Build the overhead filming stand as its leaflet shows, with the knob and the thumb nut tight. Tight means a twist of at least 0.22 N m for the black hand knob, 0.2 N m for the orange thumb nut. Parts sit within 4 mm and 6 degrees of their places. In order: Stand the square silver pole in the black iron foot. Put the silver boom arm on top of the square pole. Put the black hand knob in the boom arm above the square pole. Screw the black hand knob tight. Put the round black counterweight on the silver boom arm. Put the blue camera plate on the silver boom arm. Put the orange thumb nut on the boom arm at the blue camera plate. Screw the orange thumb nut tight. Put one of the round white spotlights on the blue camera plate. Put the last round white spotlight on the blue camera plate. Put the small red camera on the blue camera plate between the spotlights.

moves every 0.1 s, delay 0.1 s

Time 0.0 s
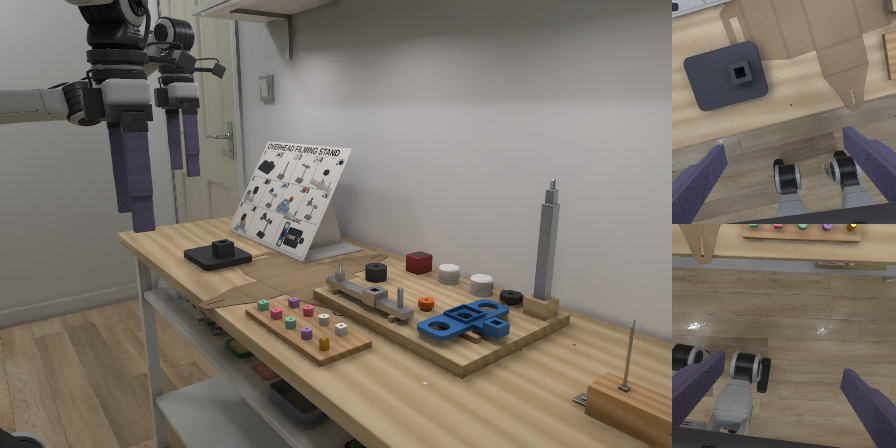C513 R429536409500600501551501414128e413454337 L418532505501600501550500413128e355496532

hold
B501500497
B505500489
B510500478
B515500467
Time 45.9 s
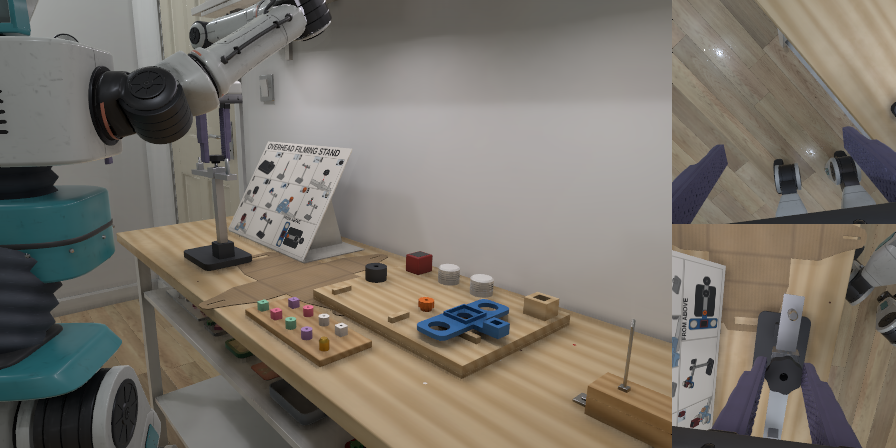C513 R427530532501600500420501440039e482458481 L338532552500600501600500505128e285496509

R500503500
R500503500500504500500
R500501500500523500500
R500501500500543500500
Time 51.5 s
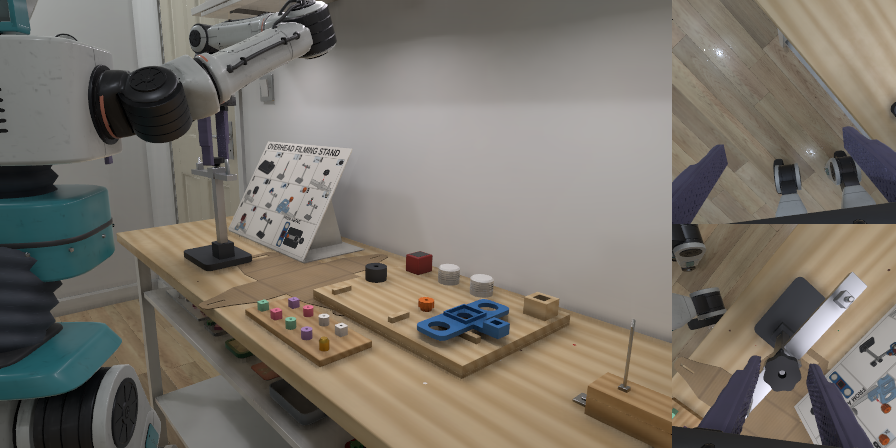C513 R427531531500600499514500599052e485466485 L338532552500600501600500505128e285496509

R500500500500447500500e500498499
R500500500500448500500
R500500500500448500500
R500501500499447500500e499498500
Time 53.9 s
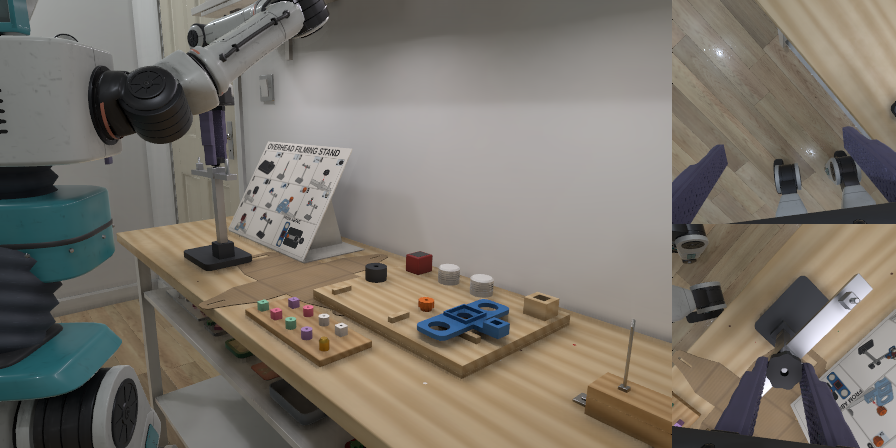C513 R427531531502600500557500582036e480455481 L338532552500600501600500505128e285496509

R498503501501554502500
R499503501501554501500
R499503501501554501500e496492496
R500503501501554501500e500499498
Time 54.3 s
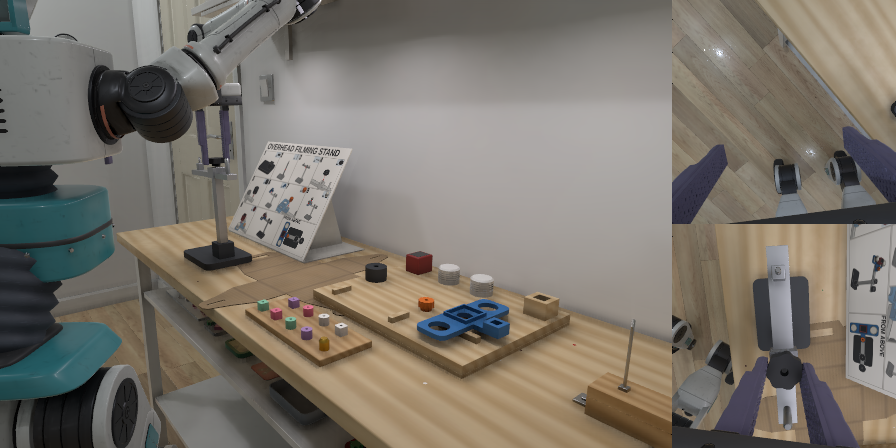C513 R426531531501600500597499523036e477450479 L337532552500600501600500505128e285496509

R500503501501553501500e503503500
R500503501501553501500e502502500
R500503501501554501500e502502499
R500503501501554501500e501501499
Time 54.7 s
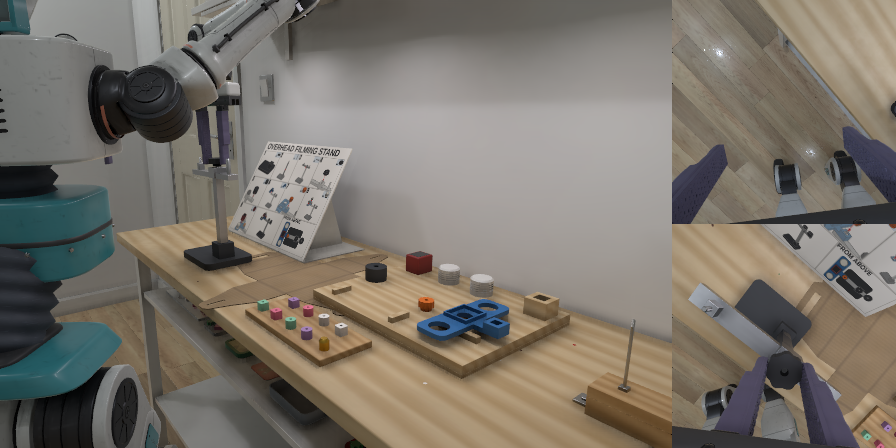C513 R426531532501600500576499435036e477450479 L337532552500600501600500505128e285496509

R500503501501554501500e503503500
R500503501501554501500e501501500
R500503501501554501500e502502500
R500503501501554501500e501500499
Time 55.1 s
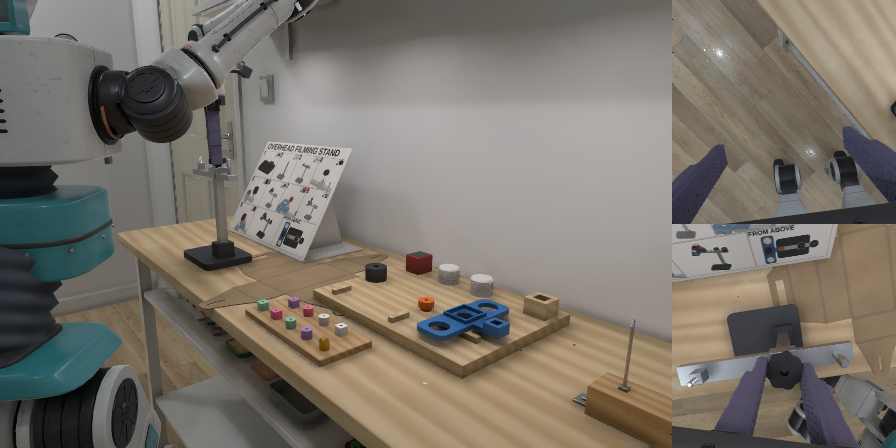C513 R427531532502600500514500401036e477450479 L337532552500600501600500505128e285496509

R500503501501554501500e496493496
R500503501501550500500e494490494
R500503501501530500500
R501503501501510501500
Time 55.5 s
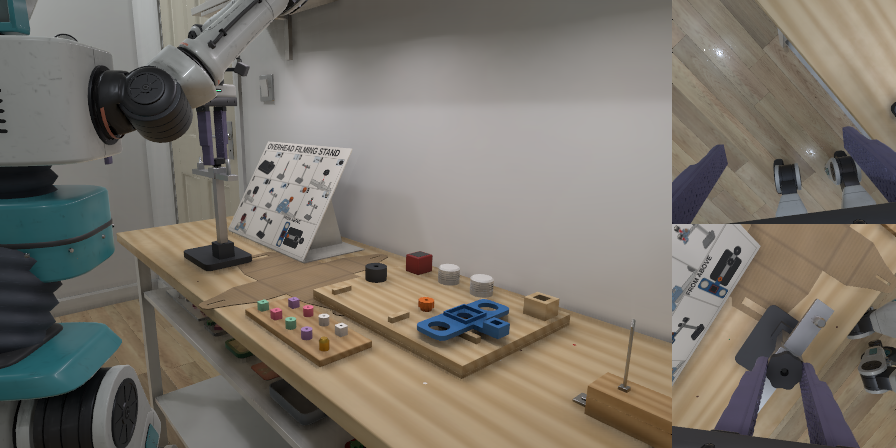C513 R427531532502600500449501414036e475447477 L337532552500600501600500505128e285496509

hold
hold
R500503500501498500515
R500503501501497500500
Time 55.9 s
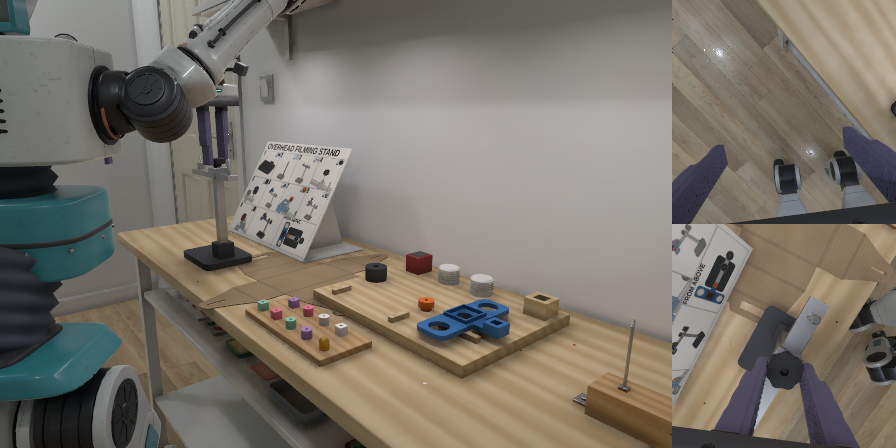C513 R427531532502600500448501415036e475447477 L337532552500600501600500505128e285496509

R500503501500496501500
R500503501500492501500
R500500501501474500500
R500499500500455500500
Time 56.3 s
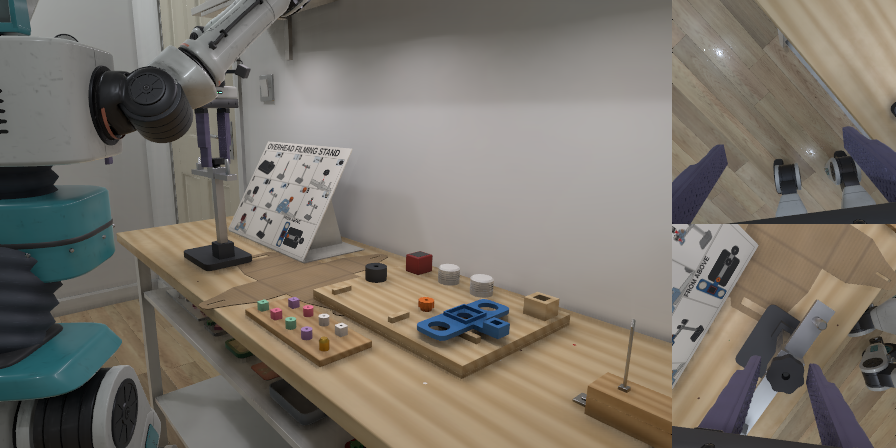C513 R427532533501600501476501403051e476449478 L338532552500600501600500505128e285496509

R501500500499448500500
R501500501500447500500
R500500500500446500500
R500500500500446500500e507513506
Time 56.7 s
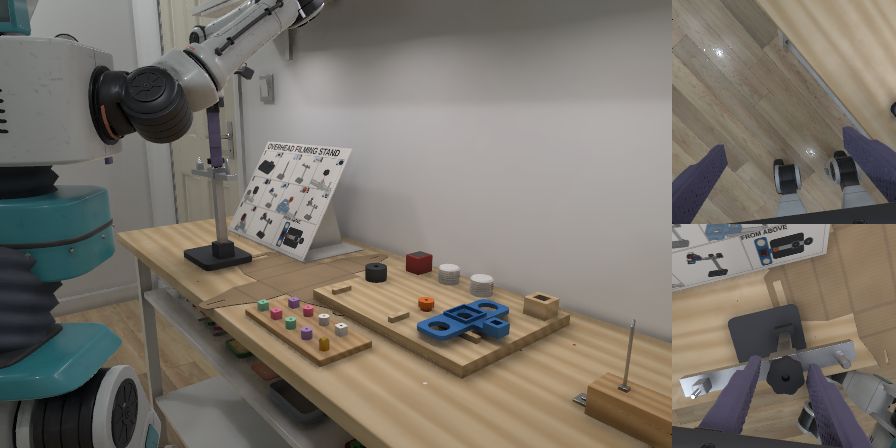C513 R427532533501600501546501411051e480454480 L338532552500600501600500505128e285496509

R500500500499447500500e507513506
R500501500499447500500e505512505
R500501500500446500500e504510504
R500500499500446500500e504509504
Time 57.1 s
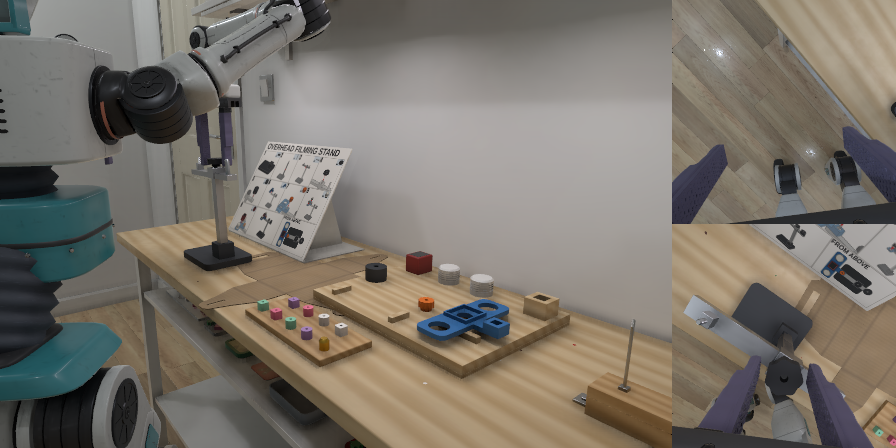C513 R426532532500600501599500484051e482459482 L338532552500600501600500505128e285496509

R500499500500447499500e503509504
R500500500500447499500e502509504
R500500501499447500500e503508503
R500500500499446500500e503508503
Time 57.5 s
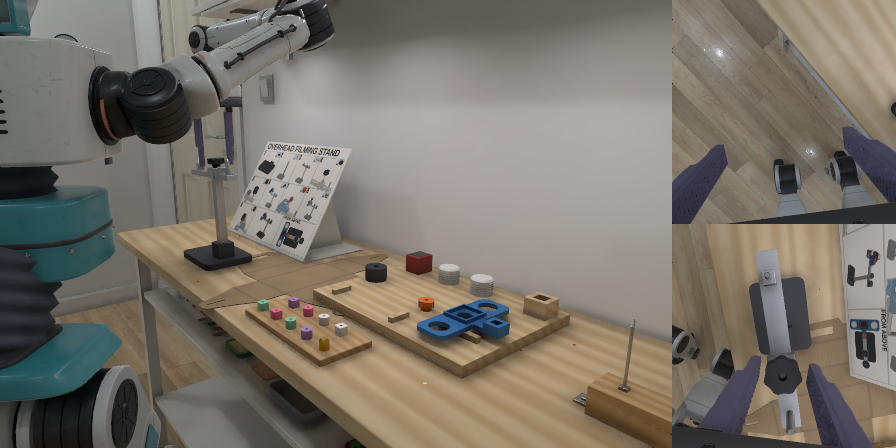C513 R427531532500600500585500553051e484463483 L337532552500600501600500505128e285496509

R500500500500446500500e503508503
R500500500500447500500e503507503
R500500500500447500500e502507503
R499500499500446500500e500502501
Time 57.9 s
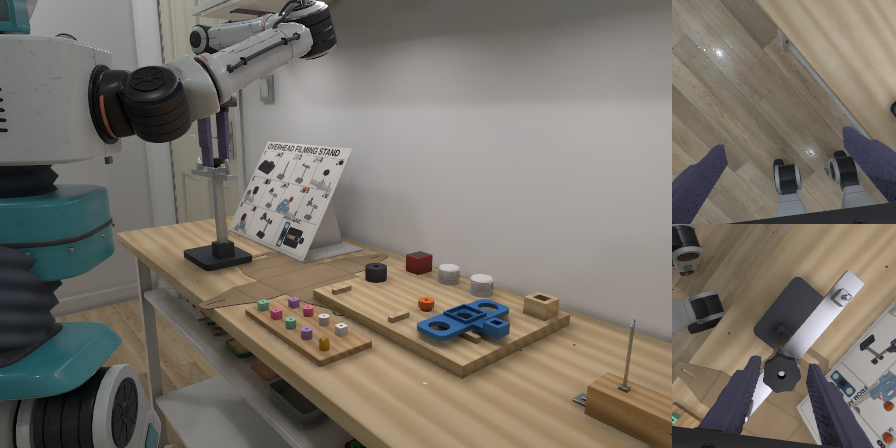C513 R427531531500600500518500598051e485466485 L338532552500600501600500505128e285496509

R500500499500446499500e499498499
R500500500500447499500
R500500501499447500500e500500500
R500500501499446500500e500499499
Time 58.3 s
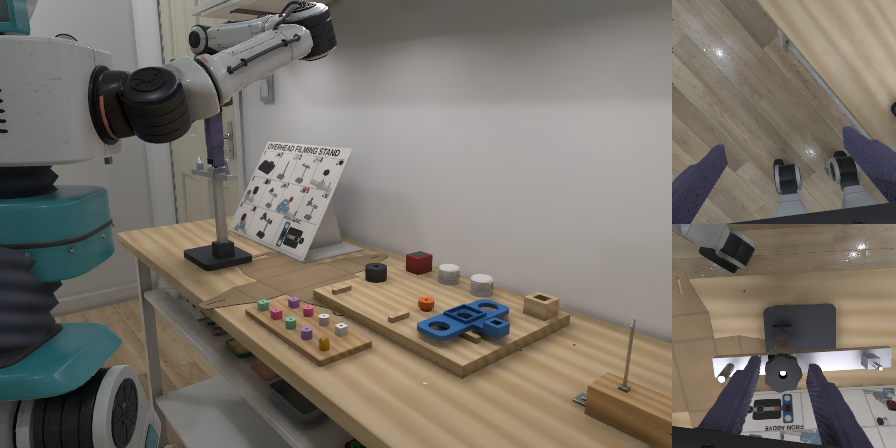C513 R428531532501600499439501579051e485466485 L338532552500600501600500505128e285496509

R500500500500446500500
R500499500500447500500e500500500
R501499500500447500500e500498499
R500500500500450500460
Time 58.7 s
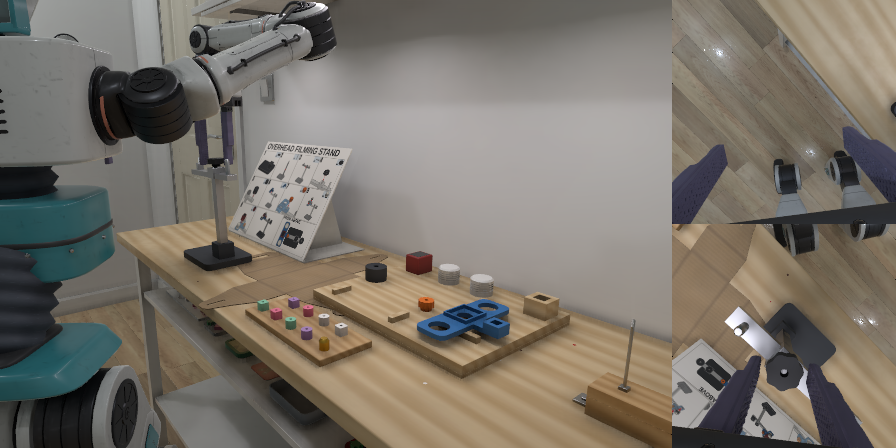C513 R428531532501600500400501509051e485466484 L338532552500600501600500505128e285496509

R500501500500470500460
R500501500500492500460
R500500499500502500500
R500500499500507500490
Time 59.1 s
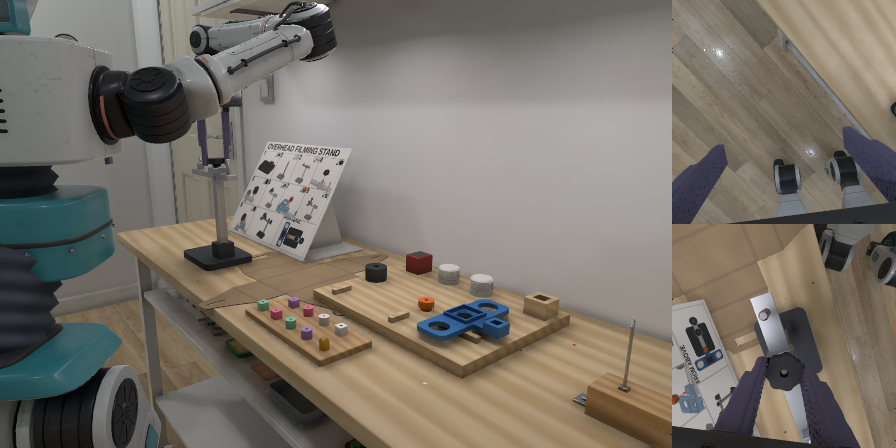C513 R428531532501600500401501484037e485466484 L338532552500600501600500505128e285496509

R500500500500525500490
R499500500500544500490
R499500500500552500500
R500500500500554501500e498495498
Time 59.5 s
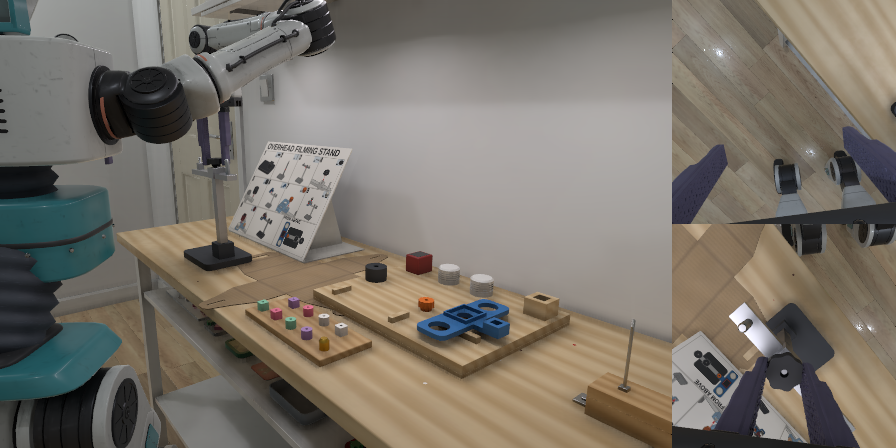C513 R428531532502600500408502540036e484463483 L338532552500600501600500505128e285496509

R500500500500554501500e499496498
R499500500500554501500e498494497
R498500500500554501500
R499500500501553502500
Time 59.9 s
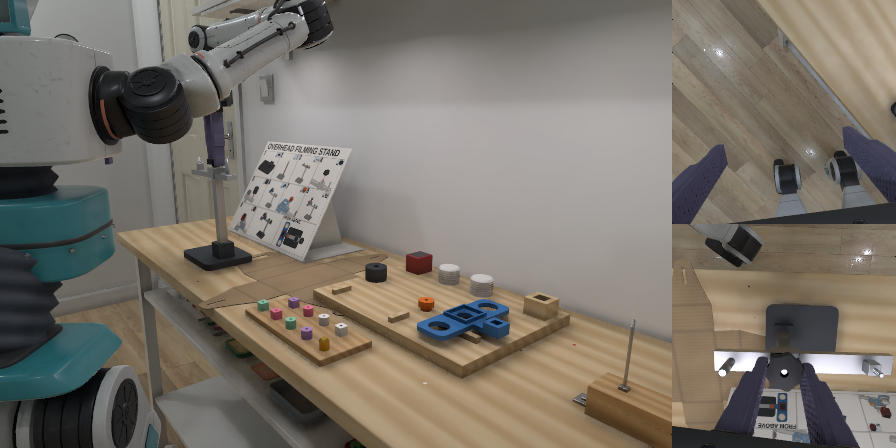C513 R428531531502600500478501598036e482460482 L338532552500600501600500505128e285496509

R499500500501553502500
R499500501501554501500
R499500501501554501500
R499501501501554501500e497493497
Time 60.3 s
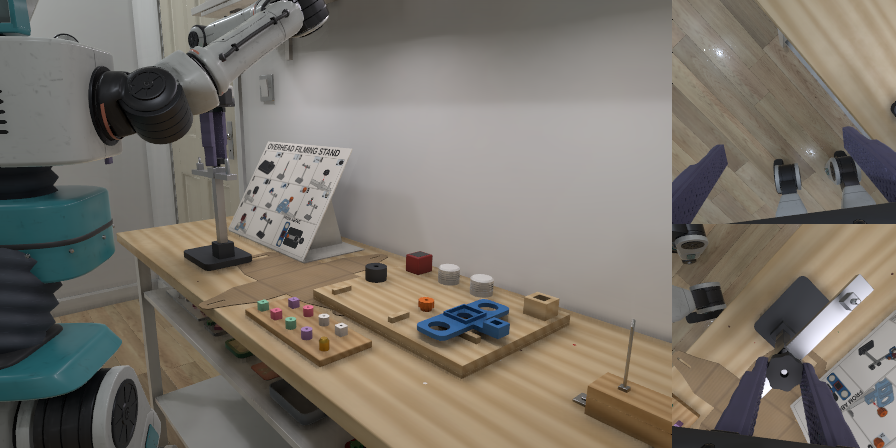C513 R427531531501600500548500588036e480455480 L338532552500600501600500505128e285496509

R499501501501554501500
R499501501501554501500
R499501501501553501500
R499501501502553501500e500497497
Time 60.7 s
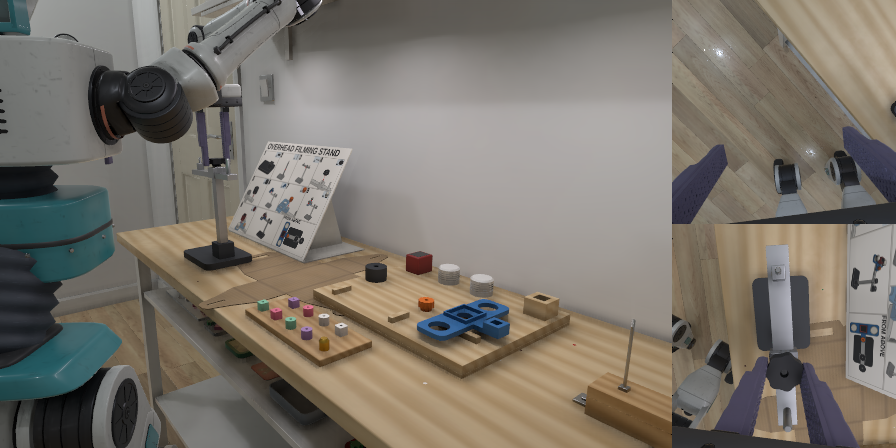C513 R427531531502600500599499513036e477450479 L338532552500600501600500505128e285496509

R499501501502554501500e503502499
R500501502502554501500e504503499
R500501502502554501500e504504499
R500501502502554501500e503502498
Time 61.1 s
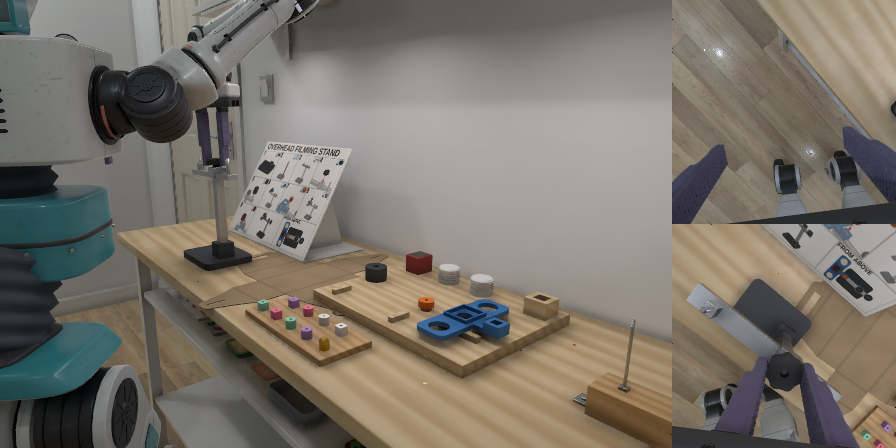C513 R426532532502600499576499435036e477451479 L337532552500600501600500505128e285496509

R500501501502554501500e502501498
R500501501502553500500e502500497
R500501501502553500500e504502499
R500501501502554500500e502499498
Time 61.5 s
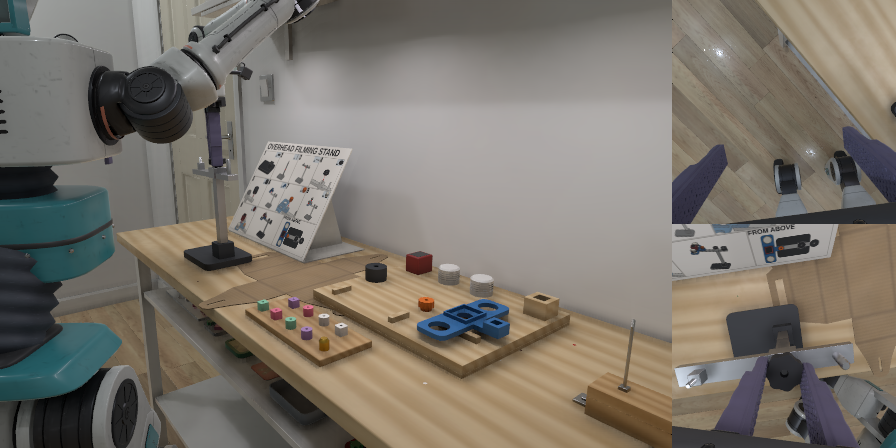C513 R427532532502600499515499401036e478451479 L337532552500600501600500505128e285496509

R500502501502554500500
R500501501502550500500
R501501501502531500500
R501501501501510500500
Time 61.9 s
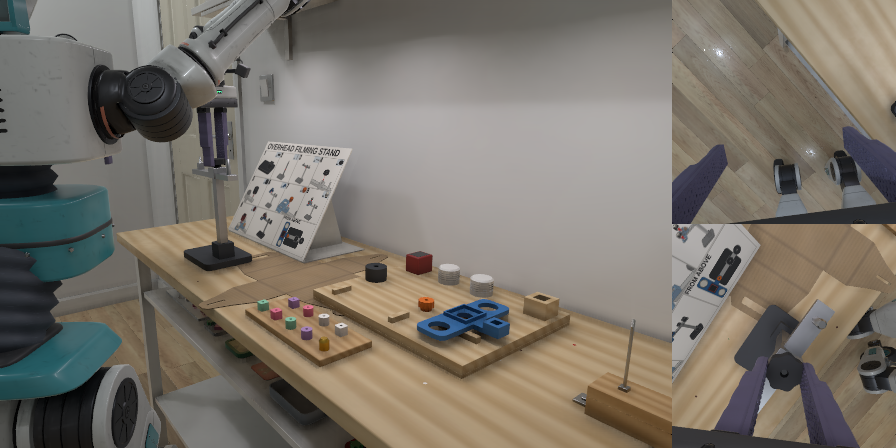C513 R427532532501600500448500415036e475447477 L337532552500600501600500505128e285496509

hold
hold
R500501501501499500515
R500501501501497500500
R500501501501496500500
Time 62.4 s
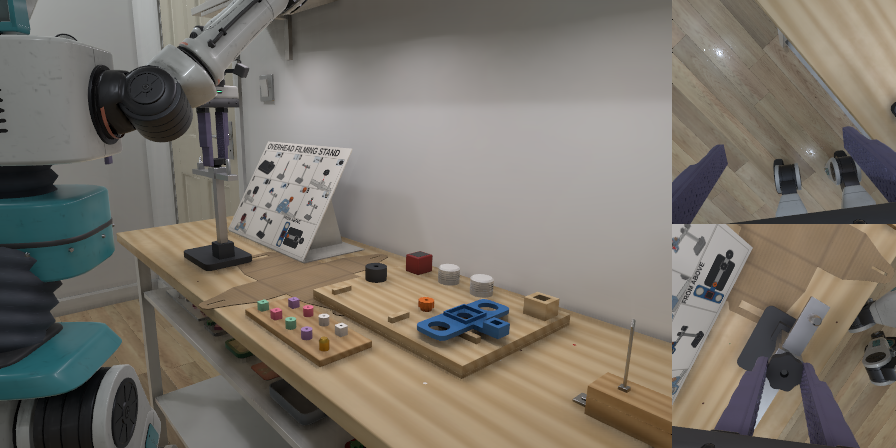C513 R427532533501600499448500414036e475447478 L338532552500600501600500505128e285496509

R500501501501492500500
R500501500501474500500
R500500500500455500500
R501499500500448500500
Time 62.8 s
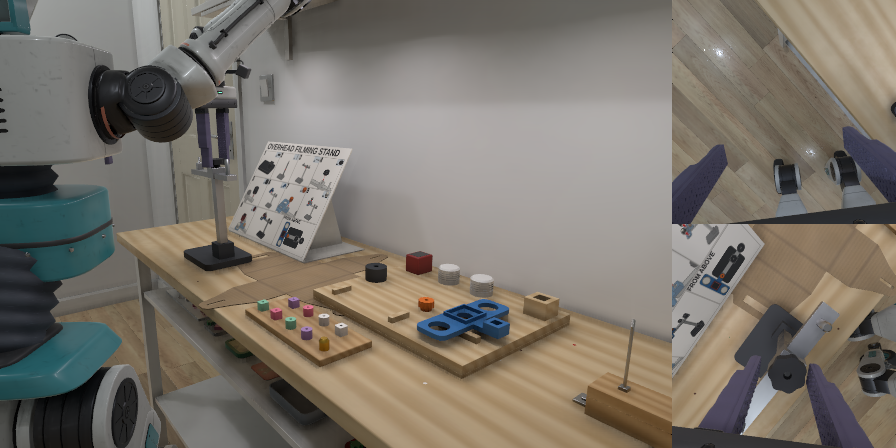C513 R427532533501600500476501403051e477450479 L338532552500600501600500505128e285496509

R501500500500447500500e510515505
R500500500499446500500e509515506
R500501500499446500500e506513505
R500500500500447500500e505511504
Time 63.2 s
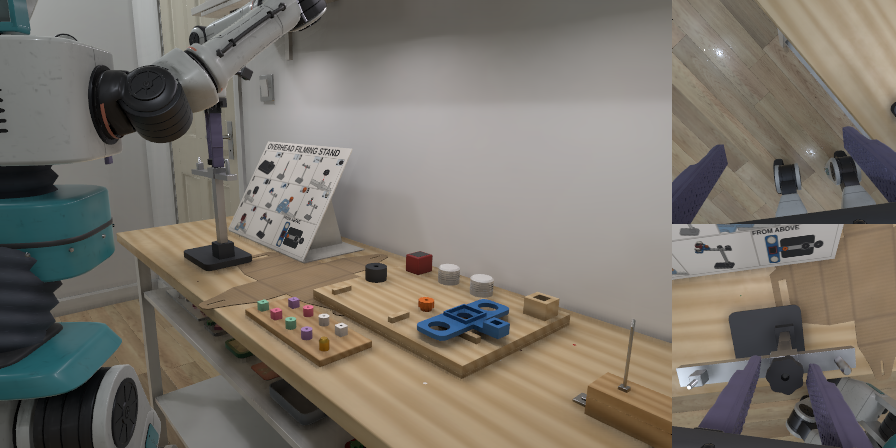C513 R427532533501600501555500417051e481456481 L338532552500600501600500505128e285496509

R500499500500447500500e505510504
R500500500500447500500e504509504
R501501500499447499500e504510504
R501500500499446499500
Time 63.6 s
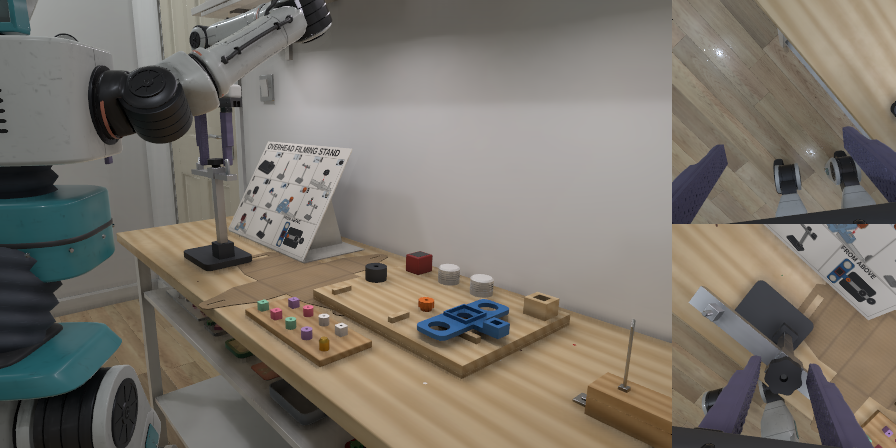C513 R427532532500600501599500484051e483461482 L338532552500600501600500505128e285496509

R500499500500446500500
R499500501500447500500
R499500500499447500500
R500500500499446500500e503510504
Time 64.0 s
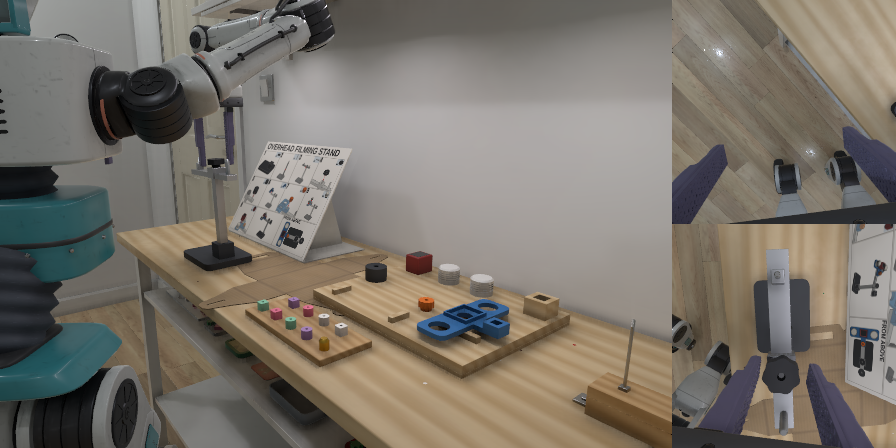C513 R427532532500600500579500562051e484463483 L338532552500600501600500505128e285496509

R500500499500446500500e504511504
R500500499500447500500
R499500500500447500500e500499500
R500501500500447500500e499498499
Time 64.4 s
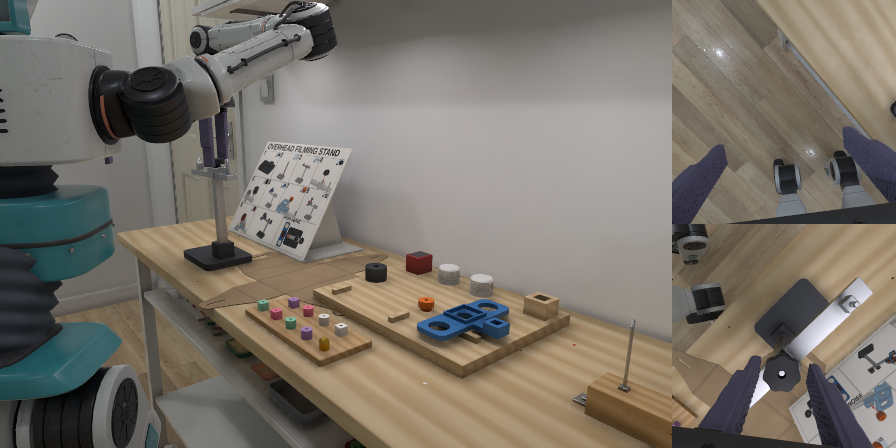C513 R427532531500600500507500600051e485466484 L338532552500600501600500505128e285496509

R500500500500447500500e500502501
R500500500500446500500e500499500
R500500500500446500500e499498500
R499500500500447500500e500503501
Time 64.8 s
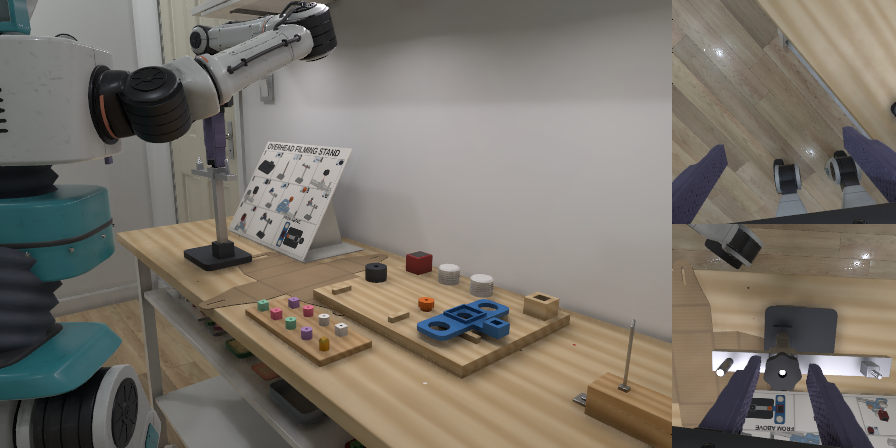C513 R428532532501600499424501565051e485466484 L338532552500600501600500505128e285495509

R499500500500447500500e499499500
R500500500500446500500
R500499500500450500460
R501500500500471500460
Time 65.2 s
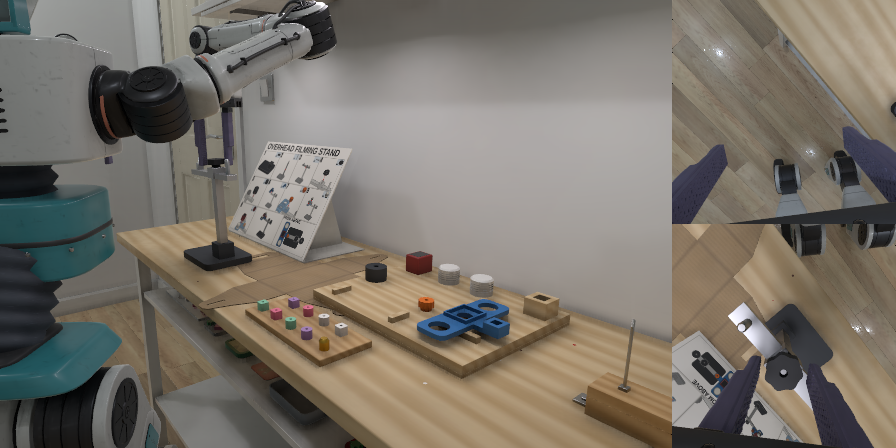C513 R427532532501600500400501490051e485466485 L338532552500600501600500505128e285496509

R500501501500492500460
R499500500500501500500
R499499500500507500460
R500500500500525500490
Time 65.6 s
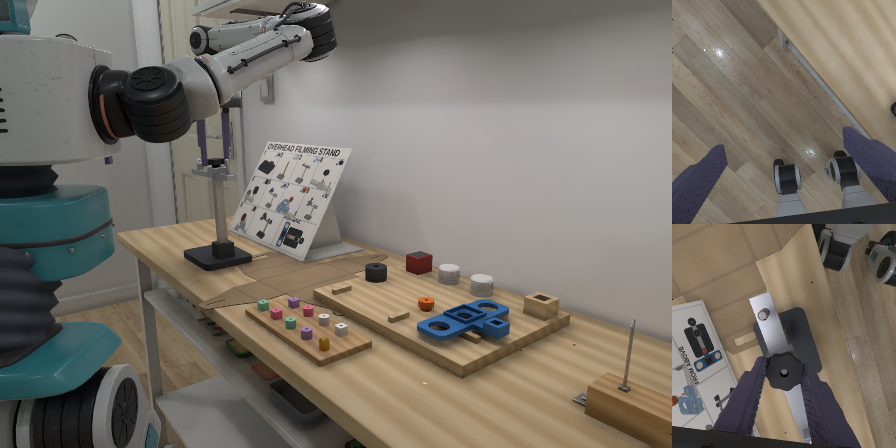C513 R427532532501600500401501488037e485466485 L338532552500600501600500505128e285496509

R500500500500544500490
R500500500500553500490
R500500500500554500500e498495498
R500500500500554500500
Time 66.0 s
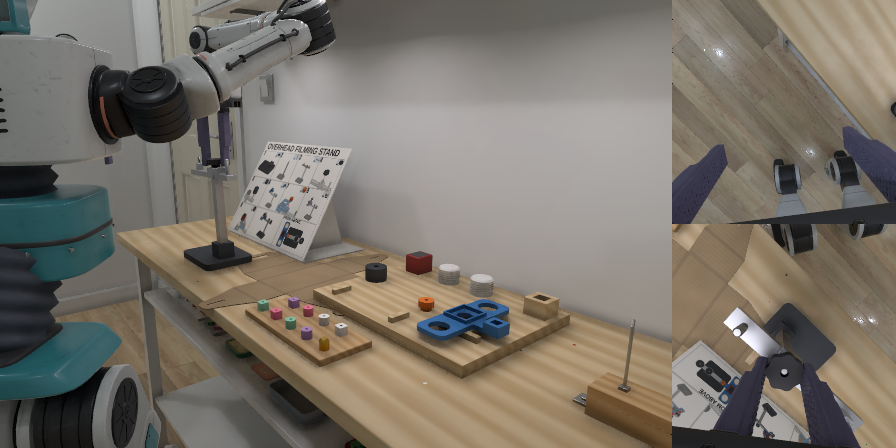C513 R428532532501600500413501550037e484463483 L338532552500600501600500505128e285496509

R500500500500554500500
R500500500500553500500
R500500500501553500500
R500500500501554500500e497493497
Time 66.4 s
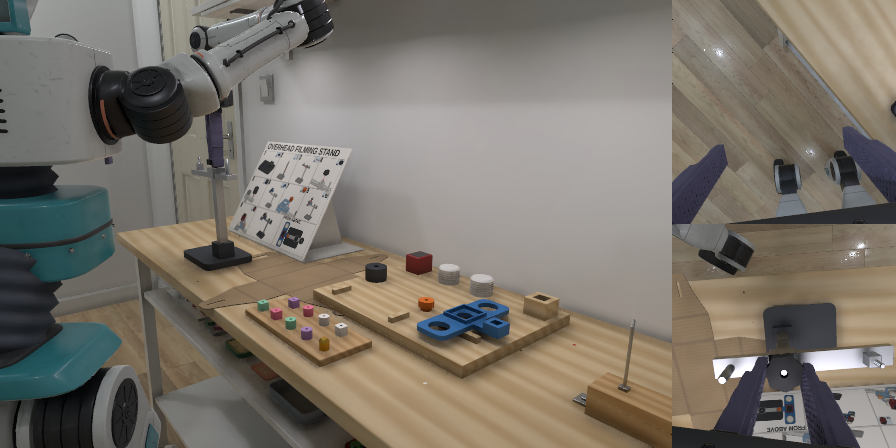C513 R427532531500600499478501598037e482459482 L338532552500600501600500505128e285496509

R500500501500554500500
R500500501500554500500
R499500500501554500500
R499500500501553500500
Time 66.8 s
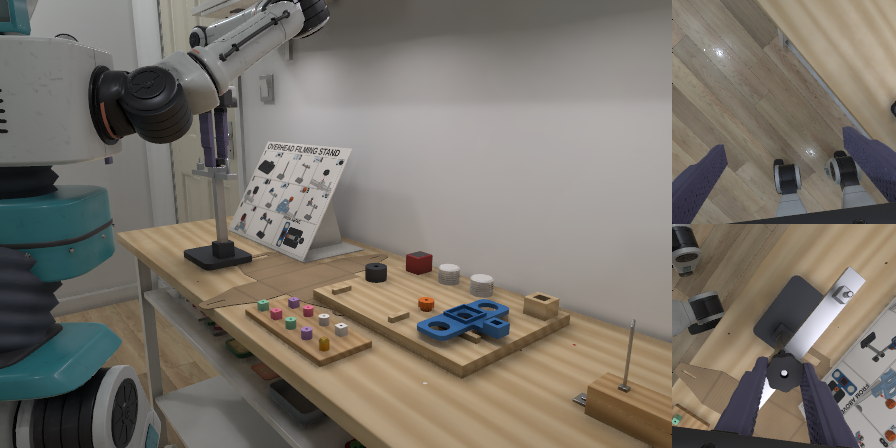C513 R427532531501600500566499575036e480454480 L338532552500600501600500505128e285496509

R499500500501553501500
R499500500501554501500e495491496
R499500500501554501500e500499499
R499500501501554502500e502502500
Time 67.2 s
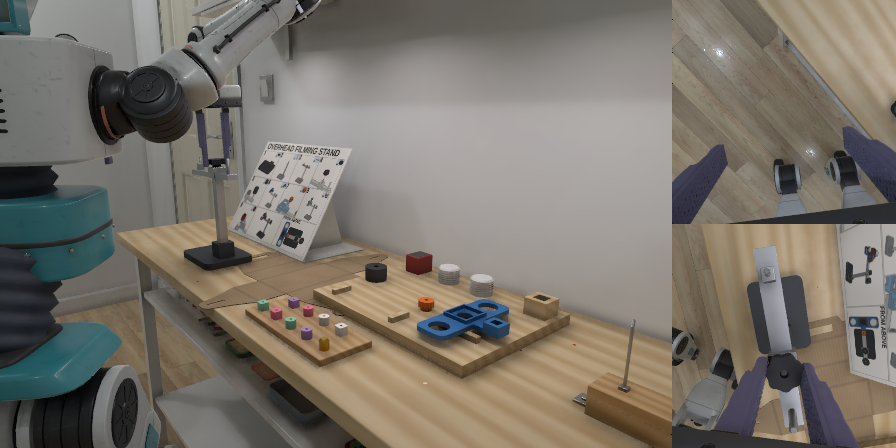C513 R426532532502600501600498502036e477451479 L338532552500600501600500505128e285496509

R499500501501554502500e503503500
R499500501501554502500e501501499
R499500501501554502500e502501498
R499500501502553501500e504503499
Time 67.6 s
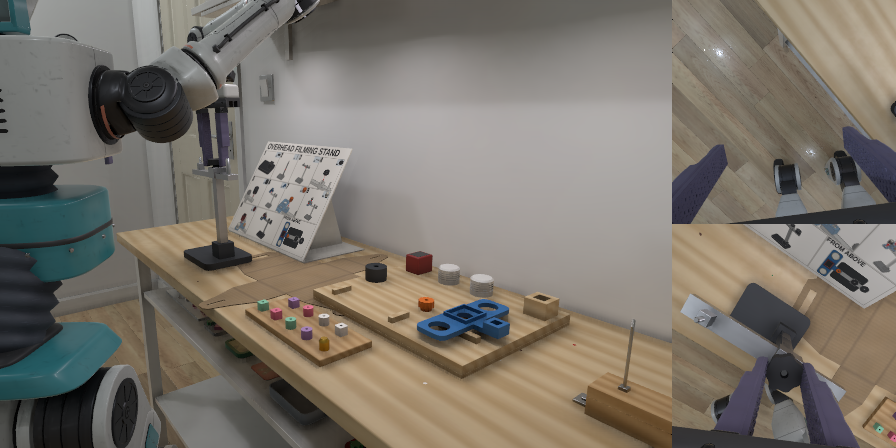C513 R426532532502600500569499427036e477450479 L338532552500600501600500505128e285496509

R499500500502553501500e503502498
R500500500502554501500e503501497
R500501501502554501500e502500497
R500501501501554501500e498494496
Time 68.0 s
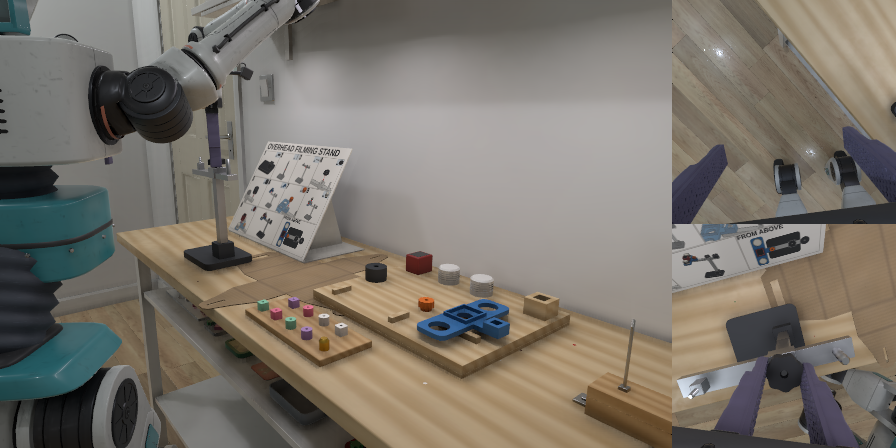C513 R427532532502600500504500400036e477451479 L337532552500600501600500505128e285496509

R500501500501550500500e494490495
R500501500501530500500
R500501500500510500500
hold
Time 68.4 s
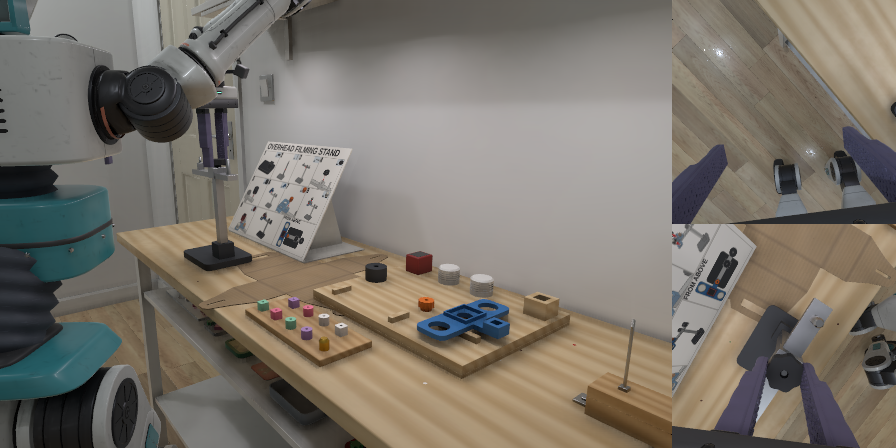C513 R427532533502600500448501414036e475448478 L337532552500600501600500505128e285496509

hold
R500501500500499500515
R500501500500498500500
R500501500500496500500
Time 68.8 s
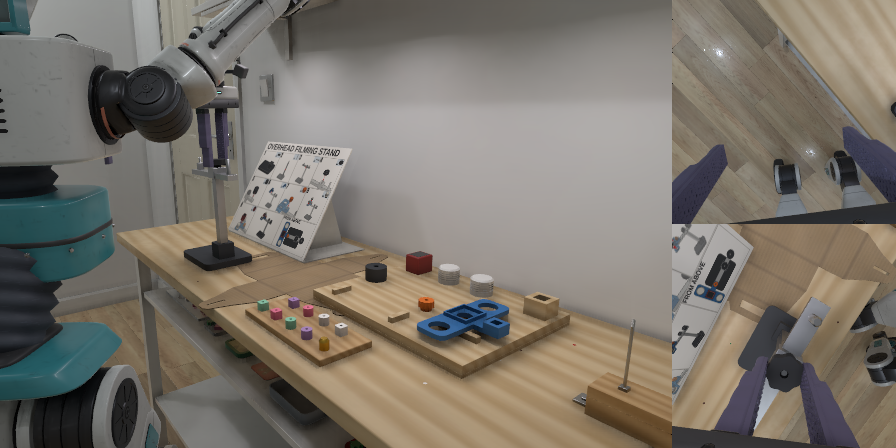C513 R427532533502600500449501414036e475448478 L338532552500600501600500505128e285496509

R501501500500492500500
R501500500500475500500
R500499500500457500500
R499500500500449500500
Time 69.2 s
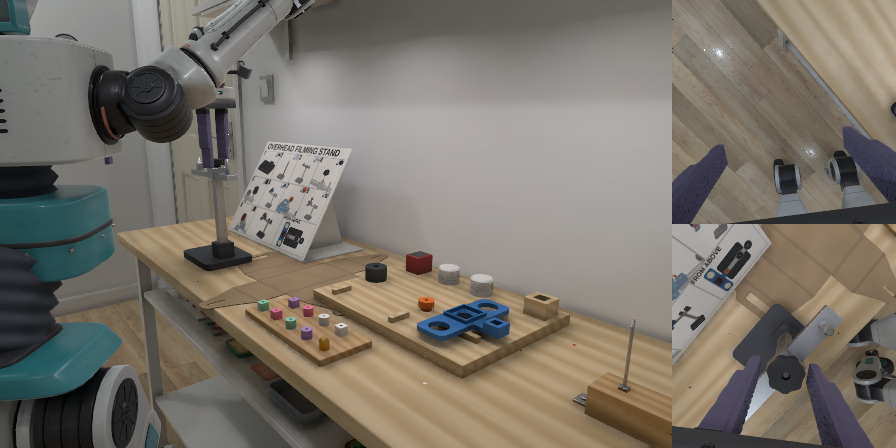C513 R427532533502600501484501401051e477450479 L338532552500600501600500505128e285496509

R499501500499448500500
R500500500499448500500e508514506
R500500500499448500500e508514505
R501500500500449500500e506511504
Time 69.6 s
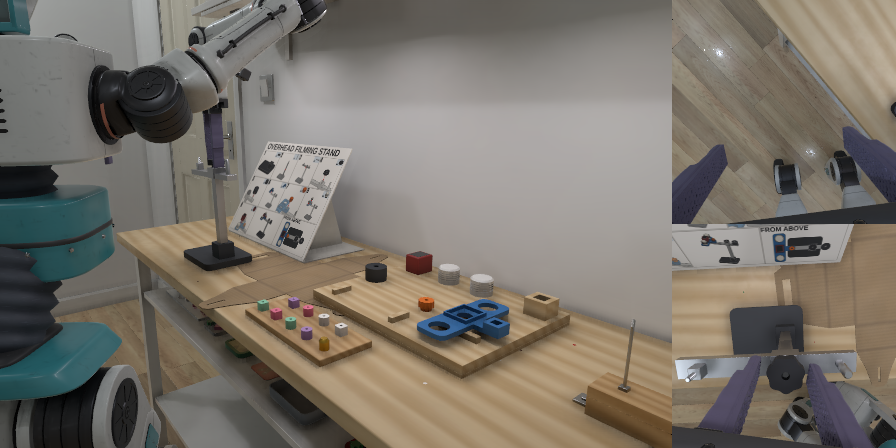C513 R426532532501600501561500420051e481456481 L338532552500600501600500505128e285496509

R500499500500449500500e505509503
R500500500499448500500e504509504
R500500501499448499500e503509504
R500500501500448500500e503509504
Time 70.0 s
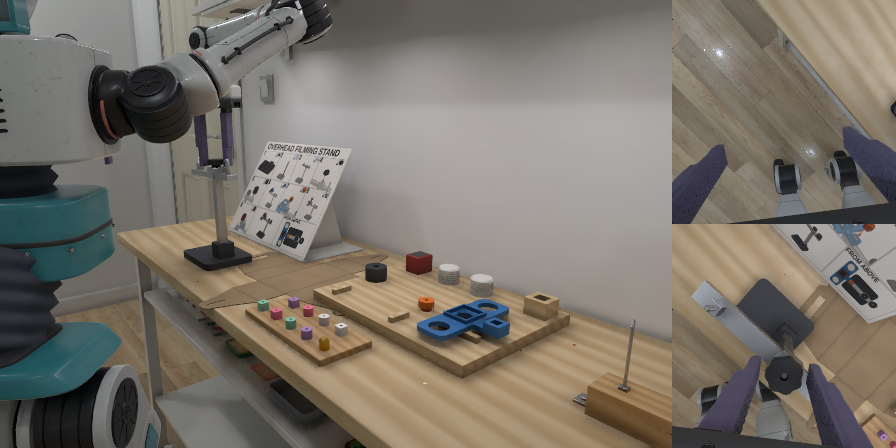C513 R426532532500600501599500488051e483460482 L338532552500600501600500505128e285496509

R500500500500448500500e504509503
R500500499500448500500e503508503
R500501499499448499500e502508503
R500500500499448499500e502507503
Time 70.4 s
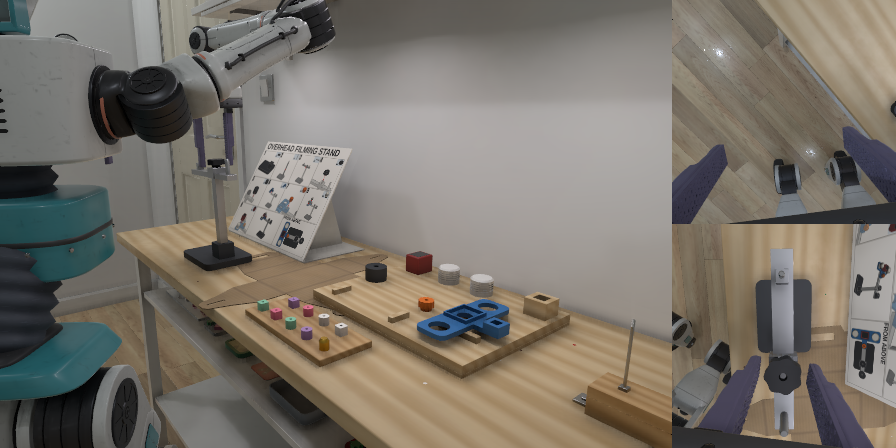C513 R427532531500600500577500564051e484464484 L338532552500600501600500505128e285496509

R501500501500449500500e503507502
R501500501500449500500e503507502
R500500500500448500500e501502501
R499500500500448500500e499498499
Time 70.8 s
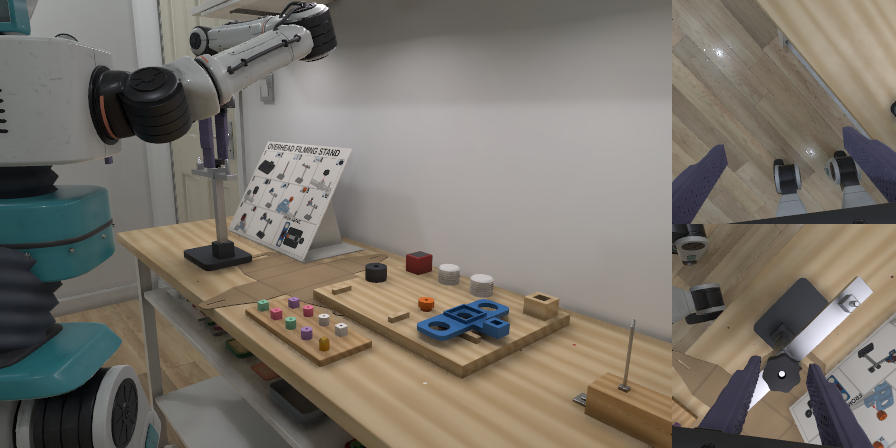C513 R427532532500600500498500600051e485466485 L338532552500600501600500505128e285496509

R499500500499448500500
R499500500499448500500
R500500500500448500500e500498499
R500500499500448500500
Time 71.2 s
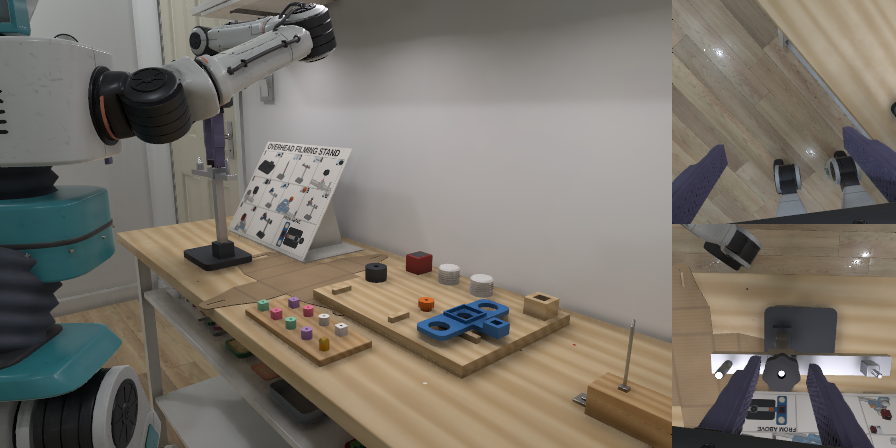C513 R428532532501600499427501568051e485466485 L338532552500600501600500505128e285496509

R500500499500452500460
R500500500500472500460
R500500501500493500460
R500500501500501500500
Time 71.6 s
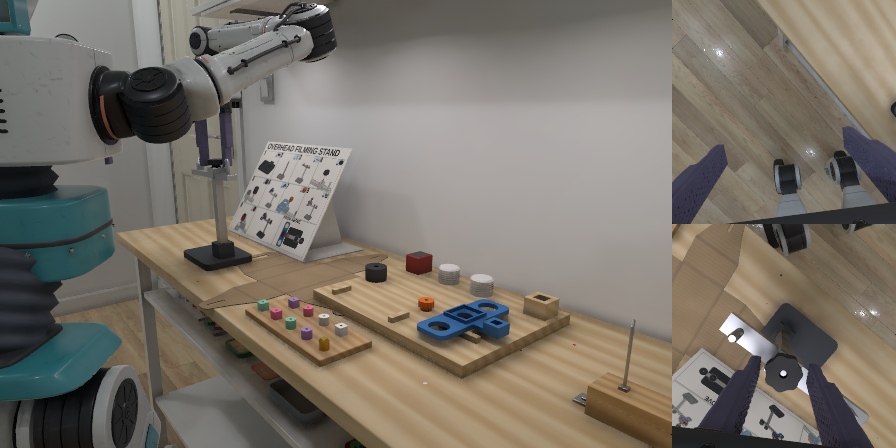C513 R428532532501600499408501539038e485467485 L338532552500600501600500505128e285496509

R500500500500506500462
R500500500500525500500
R500500500501545500500e499496498
R500500500501553500500e499496498
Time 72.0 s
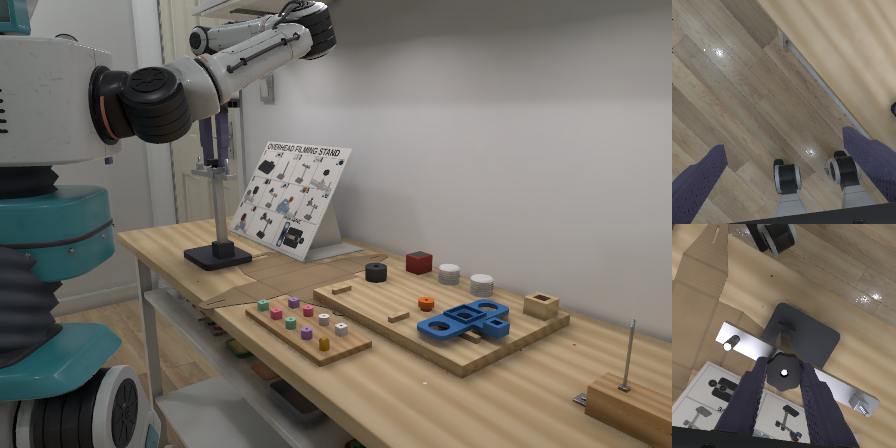C513 R428532532501600500429501570036e485465484 L338532552500600501600500505128e285496509

R500500501500553501500
R500500500500553501500
R499501500501554500500
R499501500501554500500e498493497
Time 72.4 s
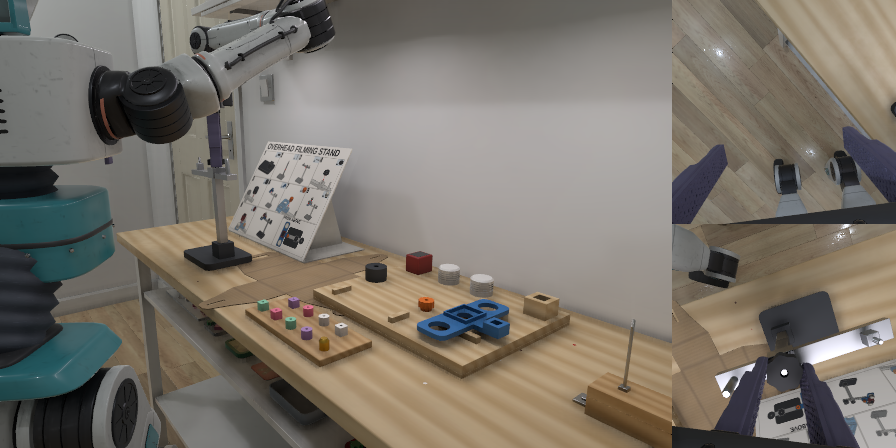C513 R427532531501600500514500599036e483461483 L338532552500600501600500505128e285496509

R499500501501554501500e498495497
R499501501501554501500e497493497
R499501501501553501500
R499501501501553501500
